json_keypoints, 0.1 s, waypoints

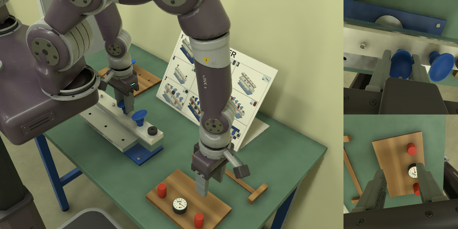R 210 -495 173, 0 0 -100, -100 0 0, 50. L 266 -99 161, 0 0 -100, 0 -100 0, 32. Base. Camera -219 -786 838, 54 53 -65, 70 -71 0
{"right": {"points": [210.1, -495.2, 292.8, 245.2, -494.9, 172.8, 175.3, -495.2, 172.7]}, "left": {"points": [266.3, -99.0, 280.5, 266.5, -125.2, 160.5, 266.3, -72.8, 160.5]}, "base": [0.0, 0.0, 0.000]}

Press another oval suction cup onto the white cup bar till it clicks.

{"right": {"points": [209.9, -494.4, 292.8, 245.6, -494.7, 173.0, 175.7, -494.8, 172.6]}, "left": {"points": [266.2, -98.7, 279.9, 266.3, -121.6, 159.9, 266.3, -75.8, 159.9]}, "base": [0.5, 0.1, 0.000]}
